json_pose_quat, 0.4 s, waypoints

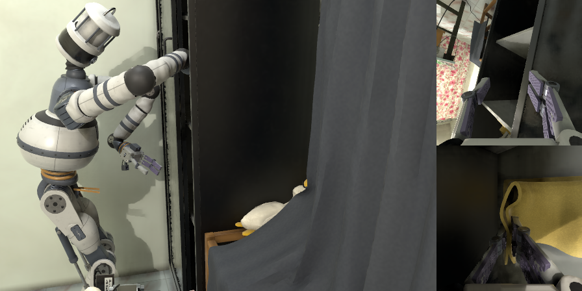R 559 -167 1053, 74 6 -67, -66 -6 -75, 6. L 280 43 729, 56 -74 -38, 72 66 -22, 70. Camera 113 -1760 1406, 23 92 -31, 97 -25 -1
{"right": {"position": [0.559, -0.167, 1.053], "rotation": [0.300, -0.672, 0.618, -0.277], "gripper": 0.006}, "left": {"position": [0.280, 0.043, 0.729], "rotation": [0.466, 0.276, 0.783, -0.306], "gripper": 0.070}}

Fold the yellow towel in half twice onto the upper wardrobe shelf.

{"right": {"position": [0.557, -0.168, 1.053], "rotation": [0.299, -0.674, 0.617, -0.274]}, "left": {"position": [0.279, 0.043, 0.729], "rotation": [0.465, 0.274, 0.784, -0.307]}}
